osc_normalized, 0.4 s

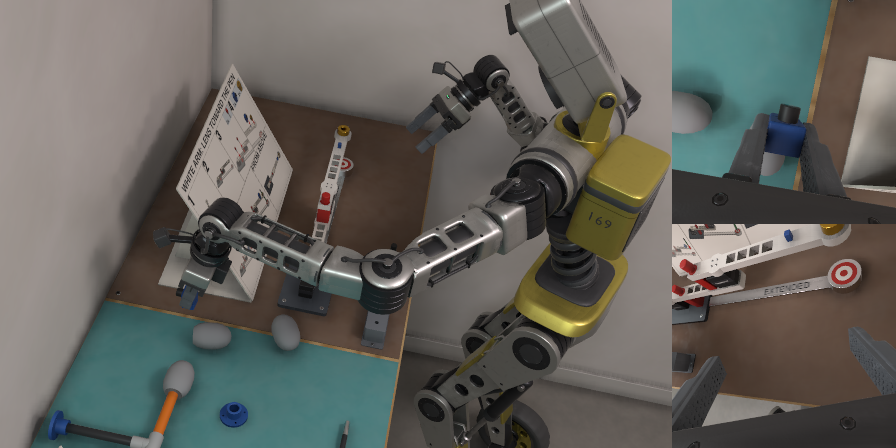R 383 -46 1009, 40 60 -69, 60 -74 -29, 108. L 481 591 964, 24 10 -96, 37 -93 0, 27. Base. Camera -270 1448 2219, 35 -64 -68, -82 -56 10

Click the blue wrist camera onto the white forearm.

[0.000, 0.000, 0.000, 0.000, 0.000, 0.000, -0.96, -0.280, -0.120, 0.189, -0.001, 0.007, -0.094, 1.00, 0.000, 0.000, 0.000]
